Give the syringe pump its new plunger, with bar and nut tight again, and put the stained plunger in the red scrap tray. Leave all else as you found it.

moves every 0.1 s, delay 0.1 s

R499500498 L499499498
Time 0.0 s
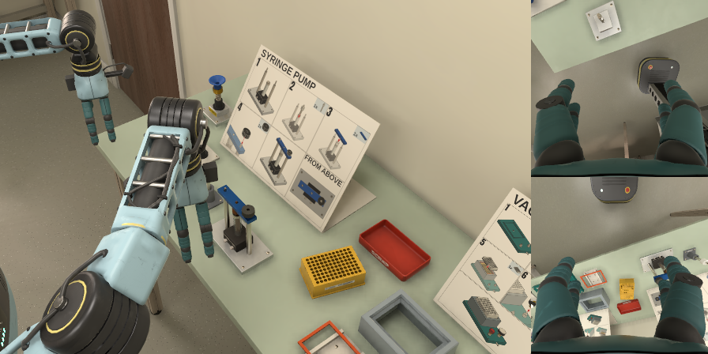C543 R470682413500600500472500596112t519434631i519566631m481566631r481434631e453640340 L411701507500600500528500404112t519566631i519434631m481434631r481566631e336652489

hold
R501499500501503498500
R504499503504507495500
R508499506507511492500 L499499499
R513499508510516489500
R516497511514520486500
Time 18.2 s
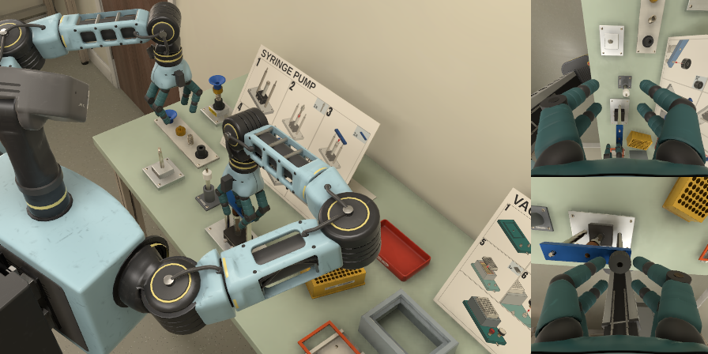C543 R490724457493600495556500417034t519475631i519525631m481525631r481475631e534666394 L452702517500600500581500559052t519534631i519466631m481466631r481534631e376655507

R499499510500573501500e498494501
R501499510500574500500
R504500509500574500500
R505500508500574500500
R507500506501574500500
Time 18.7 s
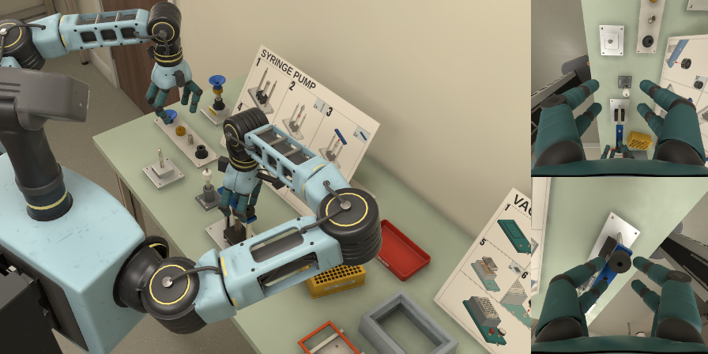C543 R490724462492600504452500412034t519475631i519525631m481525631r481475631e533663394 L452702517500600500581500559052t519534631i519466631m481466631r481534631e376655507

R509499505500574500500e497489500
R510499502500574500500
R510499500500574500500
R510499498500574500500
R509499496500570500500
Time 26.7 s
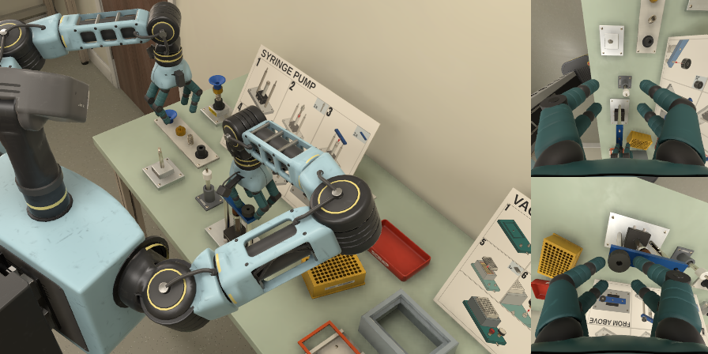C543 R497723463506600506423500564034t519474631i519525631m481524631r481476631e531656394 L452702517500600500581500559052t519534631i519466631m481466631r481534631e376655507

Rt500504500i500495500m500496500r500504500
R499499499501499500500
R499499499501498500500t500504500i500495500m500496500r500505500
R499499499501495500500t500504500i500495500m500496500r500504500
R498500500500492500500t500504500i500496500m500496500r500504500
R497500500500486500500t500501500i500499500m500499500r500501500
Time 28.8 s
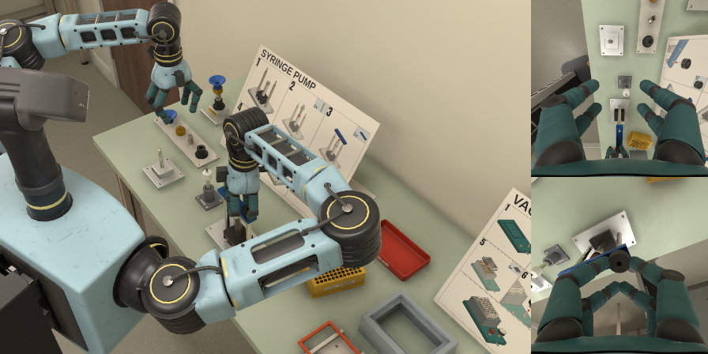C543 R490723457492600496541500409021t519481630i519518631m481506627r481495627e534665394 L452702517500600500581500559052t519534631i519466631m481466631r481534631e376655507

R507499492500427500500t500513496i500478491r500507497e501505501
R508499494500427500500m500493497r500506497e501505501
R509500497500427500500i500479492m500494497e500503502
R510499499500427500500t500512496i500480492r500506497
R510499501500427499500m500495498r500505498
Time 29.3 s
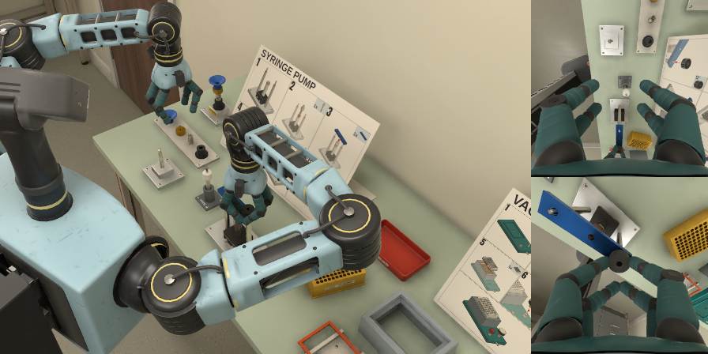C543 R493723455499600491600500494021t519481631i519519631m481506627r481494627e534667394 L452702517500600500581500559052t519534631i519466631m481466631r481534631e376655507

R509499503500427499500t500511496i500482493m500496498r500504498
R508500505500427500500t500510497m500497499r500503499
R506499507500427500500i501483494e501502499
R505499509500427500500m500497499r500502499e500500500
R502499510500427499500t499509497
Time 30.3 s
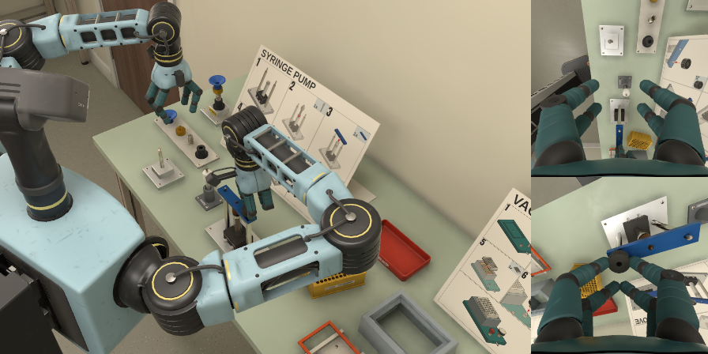C543 R498723461508600504461500592021t518481631i519519631m481507627r481493627e535670394 L452702517500600500581500559052t519534631i519466631m481466631r481534631e376655507

Rt500511496i501482493m500495498r500505498
hold
R500499499500501500500t500509497i500486495m500497498r500503498
R500499499500506500500t500503500i500495499m500499500r500501500
R500499497500514500500t500499500i500501500m500501500r500499500
R500500495500533500500t500497500i500503500m500504500r500496500
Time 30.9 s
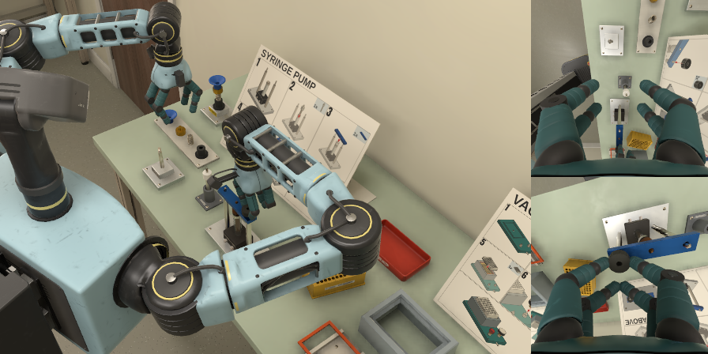C543 R498723461508600504462500592023t518480631i519519631m481507627r481493627e534670394 L452702517500600500581500559052t519534631i519466631m481466631r481534631e376655507

R500500492500551500500t500495499i500505499m500505500r500495500e499494501
R499500490500565500500t500493499i500506499m500512502r500487502
R498499489500571500500t500495500i500504500m500513503r500487503
R495500488500574500500t500500501m500511503r500488503
R494499490500574500500m500507502
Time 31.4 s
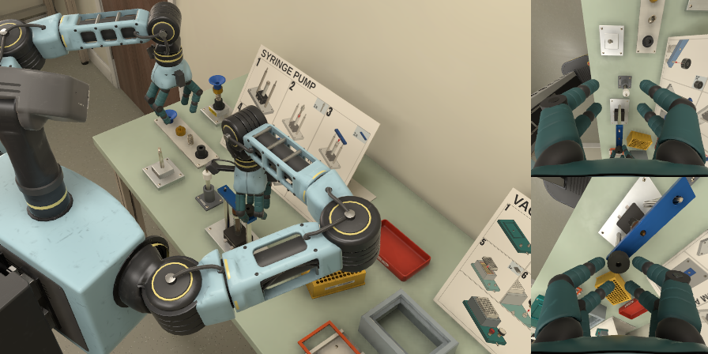C543 R498723458508600497541500591036t518473631i519525631m481519629r481481630e534668395 L452702517500600500581500559052t519534631i519466631m481466631r481534631e376655507

R492499492500574500500m500504501r500496501e499497501
R490499494500574500500e499496501
R489500496500574500500e499494500
R488500498500574500500
R489500500500574500500m500501500r500499500
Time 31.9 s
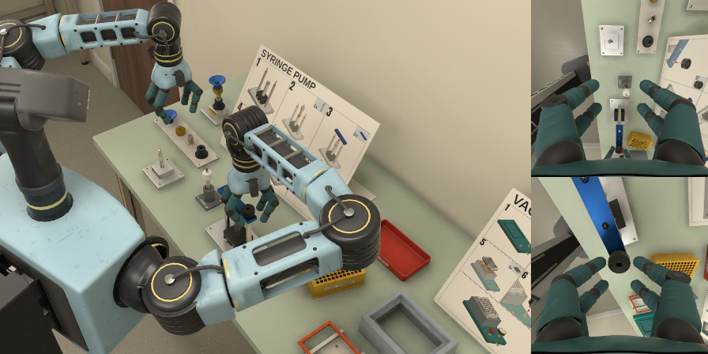C543 R494723455500600491600500504034t518475631i519526631m481524631r481476631e534666395 L452702517500600500581500559052t519534631i519466631m481466631r481534631e376655507

R489499503500574500500
R491499505500574500500
R492499507500574500500e499495500
R494500508500574500500e499493499
R496500509500574500500e499493499
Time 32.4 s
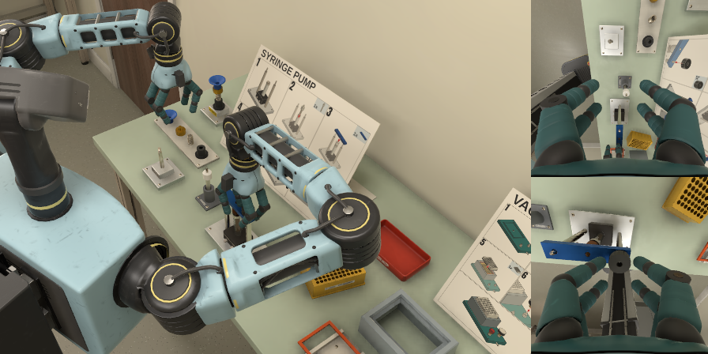C543 R490723457493600496548500412034t518475631i519526631m481525631r481475631e534665394 L452702517500600500581500559052t519534631i519466631m481466631r481534631e376655507

R498499510501574500500e499494499
R501499510500574500500e498493500
R503499509500574500500e498492500
R505500508500574500500e498491500
R507499506500574499500
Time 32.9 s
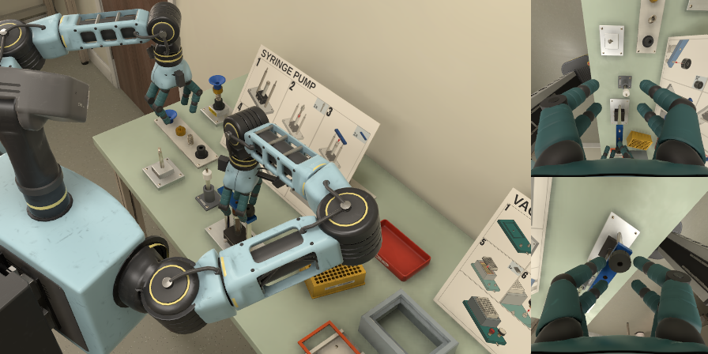C543 R490723462493600505443500418034t518475631i519526631m481525631r481475631e533661394 L452702517500600500581500559052t519534631i519466631m481466631r481534631e376655507

R509500505500574500500
R510499503501574500500
R510499500501574500500
R510499497500574500500e496489500
R509499496500570500500
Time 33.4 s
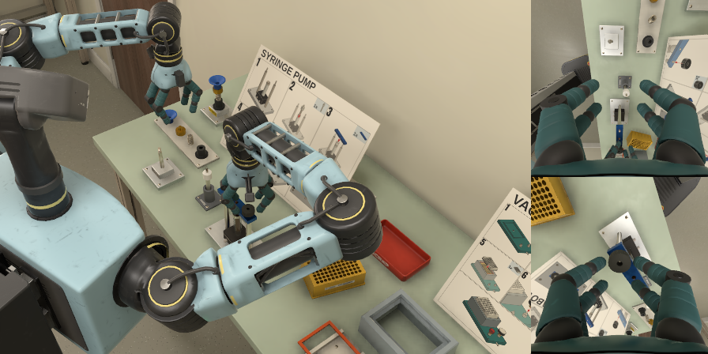C543 R494723464501600509401500514034t518475631i519526631m481525631r481475631e532658393 L452702517500600500581500559052t519534631i519466631m481466631r481534631e376655507

R506500496500550500500
hold
hold
R500499499500502500500
hold
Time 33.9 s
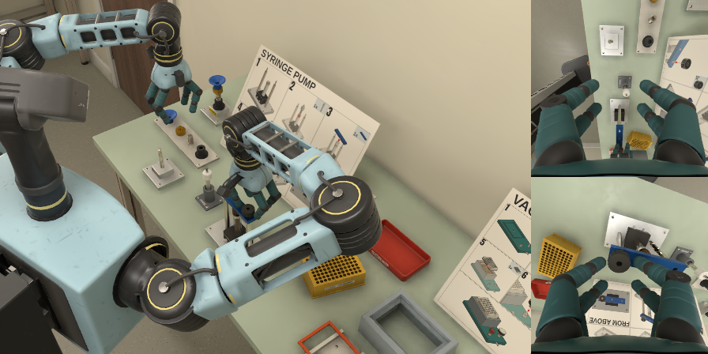C543 R497723463505600507423500564034t518475631i519526631m481525631r481475631e531656393 L452702517500600500581500559052t519534631i519466631m481466631r481534631e376655507

hold
R499500499500499499500t500506500i500495500m500496500r500505500
R499500499500497499500
R498500500500495500500t500506500i500495500m500496500
R498499500500492500500t500502499i500495499m500496500r500505500
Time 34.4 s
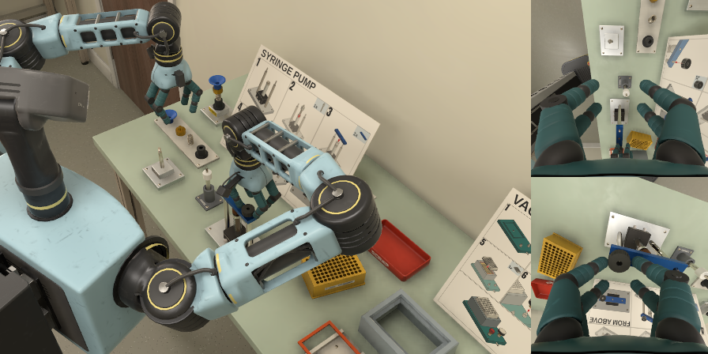C543 R497723463506600507422500563026t518480632i519522631m481522631r481479631e531656394 L452702517500600500581500559052t519534631i519466631m481466631r481534631e376655507

R497499500500486500500i500495500m500496500
R496499501500478500500t500502499i500499500m500498500r500501500
R494499501500463500500t500508498i500490497m500492498r500508497
R492499501500449500500t500515495i500480492m500483493r500517493
R490500500500437500500t500519492i500474488m500478489r500523489
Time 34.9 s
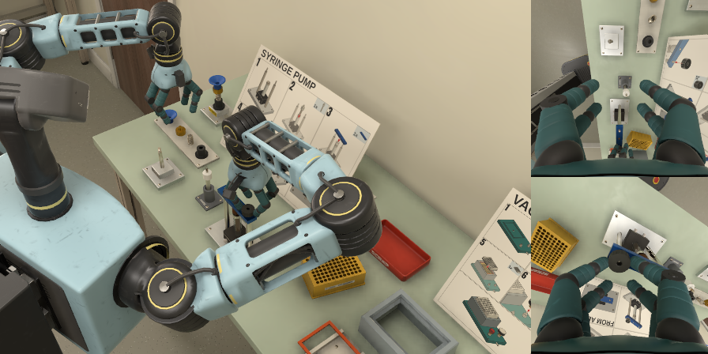C543 R495723464503600508406500534022t518481631i519519631m481515630r481485630e532658394 L452702517500600500581500559052t519534631i519466631m481466631r481534631e376655507

R489499499500431500500t500518493m500483492r500517492e502507501
R488499496500428500500m500490496r500510496e502507501
R489499494500428500500t500516495i500476490m500492497r500508497e502507501
R491499492500427500500t500515495i500477491m500493497r500507497e502510502
R492499490500427500500t500515495i500479491m500494497r500506497e501508502
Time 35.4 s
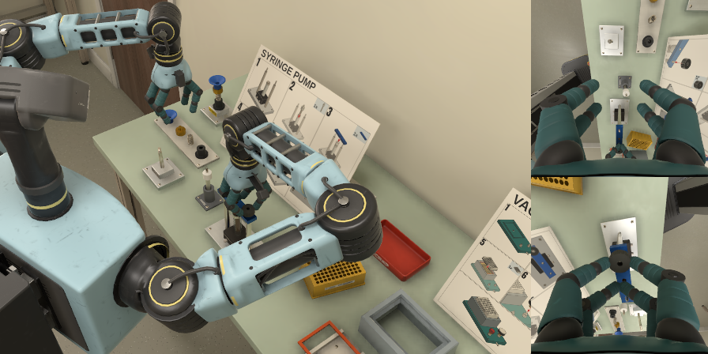C543 R491723463495600507422500437021t518482631i519519631m481506627r481495627e533661394 L452702517500600500581500559052t519534631i519466631m481466631r481534631e376655507

R494500489500427500500t500513496i500482493m500497499r500503499
R497499488500427500500t500511497i500484495m500499500r500501500
R500499488500427500500t500509497i500486495m500501500r500499500
R502499488499427500500t500508498i500488496m500502501r500498501
R504500489499428500500t500507498i500490497m500504501r500496501e500504503
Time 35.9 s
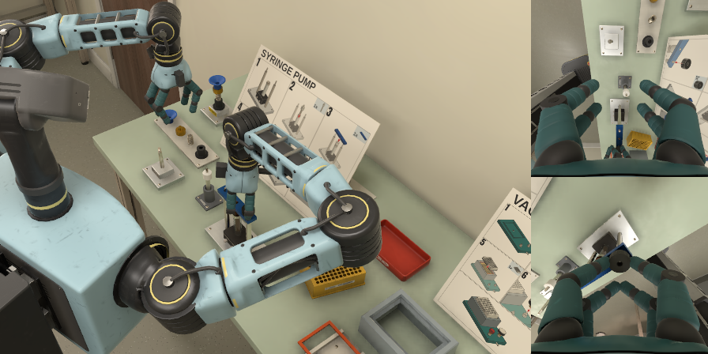C543 R489723458492600499520500402021t519482631i519520631m481508627r481493627e534665394 L452702517500600500581500559052t519534631i519466631m481466631r481534631e376655507

R506500491500427500500t500506498i500491497m500504501r500496501
R508500492500427500500i500492497m500504501r500496501
R509500494500427500500i500491497
R510500496500427500500t500509497i500486495m500497499r500503499e500503502
R510499499500427500500t500512496i500482493m500492497r500508497
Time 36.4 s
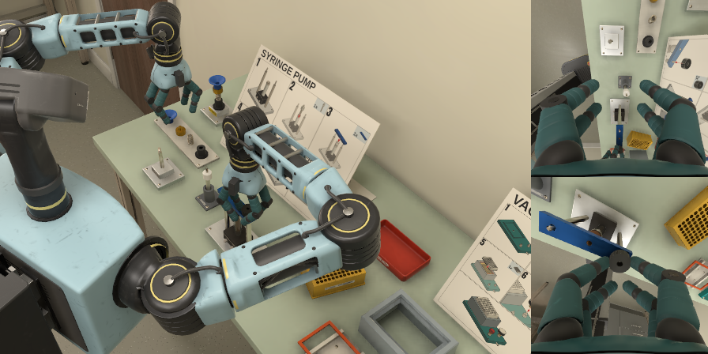C543 R492723455498600492596500473022t519482631i519520631m481512629r481489629e534667394 L452702517500600500581500559052t519534631i519466631m481466631r481534631e376655507

R510499501500427499500t500513495i500480492m500490496r500510496
R510499503500428499500m500493497r500507497
R509499506500427499500t500512496i500482494m500497499r500503499
R507499508500427500500t500511496i500484494m500499499r500501499e500502501
R505499509500427500500t500510497m500499500e500500500
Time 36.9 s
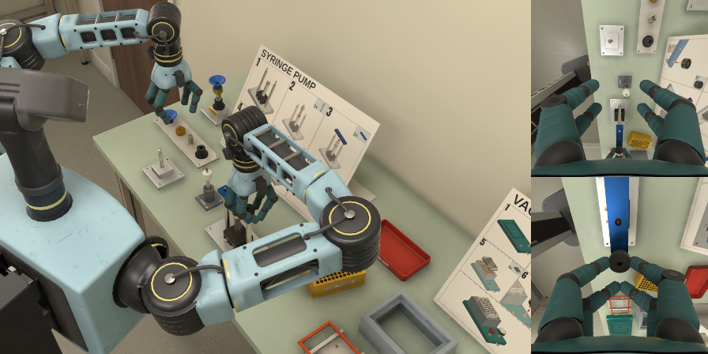C543 R497723456507600494569500572021t519482631i519519631m481507627r481494627e534669395 L452702517500600500581500559052t519534631i519466631m481466631r481534631e376655507

R503500510500428500500i500485495m500500501r500499500
R500499510500427500500m500499500r500501500
R498499510500431499500r500501500
R498499507500451499500t500510497i501486495m500500499
Rt500509497i501487495m500501500r500499500
